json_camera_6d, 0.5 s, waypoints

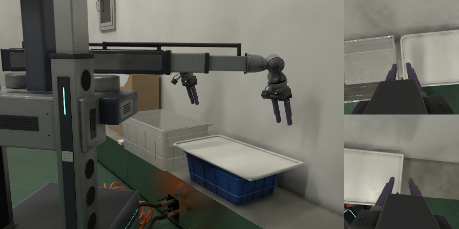R 440 25 1236, 29 88 38, 56 17 -81, 40. L 120 -66 1660, 28 88 38, 55 17 -82, 26. Camera 641, 1 -98 -20
{"right": {"position": [0.440, 0.025, 1.236], "rotation": [0.781, -0.443, 0.440, 0.555, 0.171, -0.814], "gripper": 0.040}, "left": {"position": [0.120, -0.066, 1.660], "rotation": [0.784, -0.441, 0.437, 0.552, 0.174, -0.816], "gripper": 0.026}}

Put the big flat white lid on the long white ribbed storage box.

{"right": {"position": [0.439, 0.150, 1.262], "rotation": [0.781, -0.443, 0.440, 0.555, 0.171, -0.814], "gripper": 0.040}, "left": {"position": [0.119, 0.060, 1.685], "rotation": [0.784, -0.442, 0.437, 0.552, 0.174, -0.816], "gripper": 0.026}}
